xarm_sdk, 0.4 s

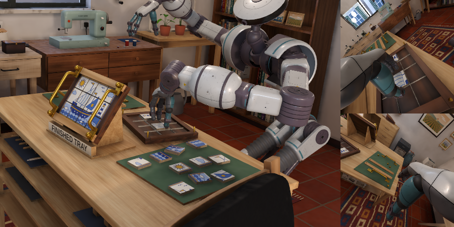R 560 -430 294, 0 0 -100, 98 21 0, 119, tips 21 -14 152, 30 130 154, 6 130 155. L 676 186 52, 1 -1 -100, -7 100 -1, 69, tips 22 -13 153, 30 -102 154, 6 -102 155. Base. Camera 1341 1846 693, -37 -87 -32, -93 36 8
right.set_servo_cartesian([559.5, -430.0, 294.3, -179.9, 0.2, 101.8])
right.set_gripper_position(850)
right.move_thumb(21.3, -13.5, 151.9)
right.move_index(29.9, 129.6, 153.6)
right.move_middle(5.7, 130.3, 154.5)
left.set_servo_cartesian([676.3, 185.8, 51.6, -179.4, 0.4, -176.0])
left.set_gripper_position(492)
left.move_thumb(21.9, -12.7, 152.9)
left.move_index(30.3, -101.8, 154.5)
left.move_middle(6.2, -102.3, 154.6)
base.move(0.0, 0.0, 0.0)

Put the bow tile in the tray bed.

right.set_servo_cartesian([559.6, -430.0, 294.3, -179.9, 0.2, 101.8])
right.move_thumb(21.3, -13.4, 152.0)
right.move_index(30.0, 129.5, 153.6)
left.set_servo_cartesian([678.7, 214.8, 83.1, -179.8, 0.3, -183.5])
left.set_gripper_position(490)
left.move_thumb(21.8, -13.5, 152.9)
left.move_index(30.2, -102.0, 154.4)
left.move_middle(6.2, -101.7, 154.7)
base.move(0.0, -0.1, 0.0)
